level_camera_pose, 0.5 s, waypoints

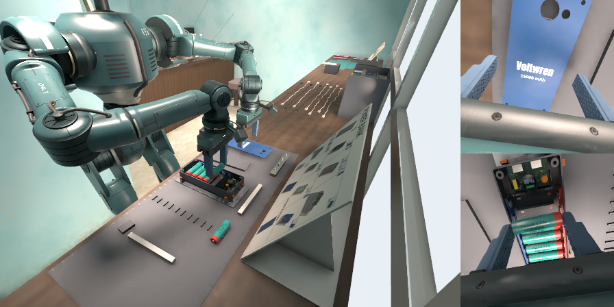R -33 379 516, 0 100 0, -49 0 -87, 64. L 75 419 753, 0 100 0, -55 0 -83, 100. Base. Camera 462, 1 54 84, 100 -2 0
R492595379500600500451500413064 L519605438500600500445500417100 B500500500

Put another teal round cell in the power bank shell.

R491596379500600500447500415060
